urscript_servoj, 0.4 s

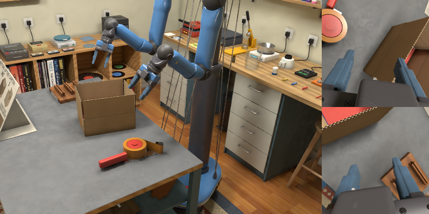R joints 1 4 124 8 -103 -63, 511 -188 264, 43 14 -89, 84 -44 33, 57. L joints 12 1 127 18 -96 15, 508 235 271, 53 -21 -82, 23 -90 38, 70. Torso joints 845. Base. Camera 1163 1430 931, -49 -73 -48, -84 54 3
servoj([0.0091, 0.0737, 2.1673, 0.1468, -1.7911, -1.0909]) # right
rq_move(102) # right
servoj([0.2104, 0.0100, 2.2086, 0.3226, -1.6838, 0.2630]) # left
rq_move(66) # left
set_torso([0.845])
set_base([0.000, 0.000, 0.0000])

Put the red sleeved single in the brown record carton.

halt
